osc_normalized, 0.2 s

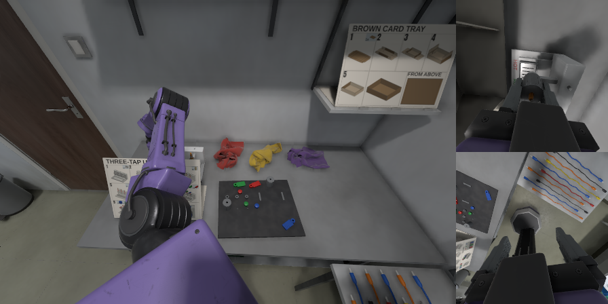R 392 -162 493, 0 0 -100, 0 -100 0, 94. L 177 763 140, 0 0 -100, 68 73 0, 40. Base. Head 53 45. Camera 98 65 782, 42 56 -71, 80 -60 0

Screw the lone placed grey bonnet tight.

[0.000, 0.000, 0.000, 0.000, 0.000, 0.000, -1.00, 0.000, 0.000, 0.000, 0.000, 0.001, -0.648, 0.27, 0.000, 0.000, 0.000, 0.000, 0.000]
